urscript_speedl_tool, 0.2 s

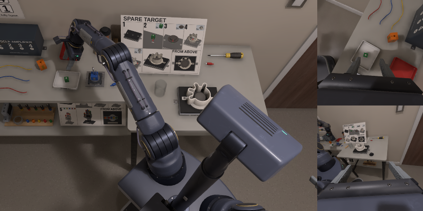R 651 893 250, -34 46 82, 94 11 33, 110. L -345 1114 833, -42 89 -18, -38 1 93, 56. Base. Camera 1236, 8 87 48, 100 -9 0

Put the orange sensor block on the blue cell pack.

speedl(in_tool([0.000, 0.000, 0.000, 0.00, 0.00, 0.00]), a=5) # right
rq_move(0) # right
speedl(in_tool([0.047, 0.034, 0.046, -0.34, 0.27, 0.59]), a=5) # left
rq_move(125) # left
set_base([0.000, 0.000, 0.00])
